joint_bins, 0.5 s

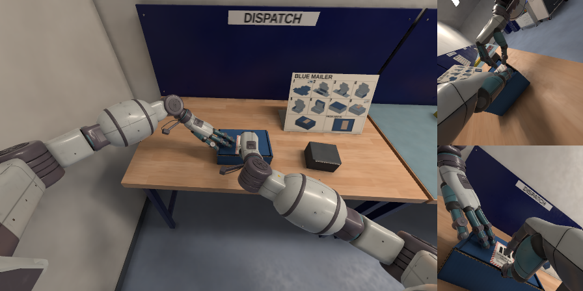R joints 32 38 -58 123 -23 -76 73, 609 -86 103, 53 -5 -85, 85 -7 53, 20, tips 21 29 153, 30 68 155, 5 71 155. L joints 62 41 -70 87 97 -56 -73, 672 93 53, 20 -9 -97, 18 98 -6, 35, tips 73 -128 92, 38 -177 120, 6 -189 126. Torso joints 568. Base. Camera 105 4 695, 65 3 -76, 5 -100 0

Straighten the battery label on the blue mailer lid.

128 128 128 128 128 128 128 12 128 139 127 127 122 126 129 126 127 128 128 128 128 128 128 128 75 128 128 128 128 126 126 128 128 128 128 128 128 128
